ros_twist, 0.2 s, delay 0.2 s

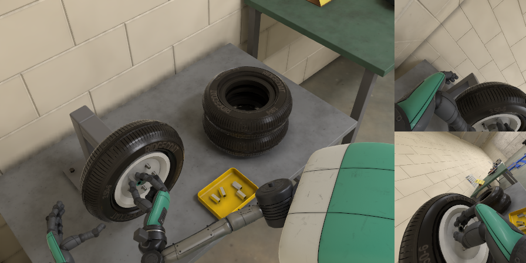R 589 -24 304, 99 -16 0, -15 -97 20, 10, tips 15 33 124, 25 58 126, 7 59 125, -9 41 57, -21 41 52. L 647 126 274, 19 -98 -1, -98 -19 1, 96, tips 15 21 118, 21 -115 119, 4 -115 120, -13 -116 117, -28 -113 96. Base. Camera 25 358 1208, 45 -50 -74, -77 -64 -4

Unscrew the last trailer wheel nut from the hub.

right_twist: {linear: {x: 0.000, y: 0.000, z: 0.000}, angular: {x: -2.15, y: 0.36, z: -0.03}}
right_gripper: {position: 0.000}
right_thumb: {thumb_x: 0.000, thumb_y: 0.000, thumb_z: 0.000}
right_index: {index_x: 0.000, index_y: 0.000, index_z: 0.000}
right_middle: {middle_x: 0.000, middle_y: 0.000, middle_z: 0.000}
right_ring: {ring_x: 0.002, ring_y: 0.009, ring_z: -0.004}
right_little: {little_x: -0.002, little_y: 0.006, little_z: -0.007}
left_twist: {linear: {x: 0.000, y: 0.000, z: 0.000}, angular: {x: 0.00, y: 0.00, z: 0.00}}
left_gripper: {position: 0.096}
left_thumb: {thumb_x: 0.000, thumb_y: 0.000, thumb_z: 0.000}
left_index: {index_x: 0.000, index_y: 0.000, index_z: 0.000}
left_middle: {middle_x: 0.000, middle_y: 0.000, middle_z: 0.000}
left_ring: {ring_x: 0.000, ring_y: 0.000, ring_z: 0.000}
left_little: {little_x: 0.000, little_y: 0.000, little_z: 0.000}
cmd_vel: {linear: {x: 0.000, y: 0.000}, angular: {z: 0.00}}
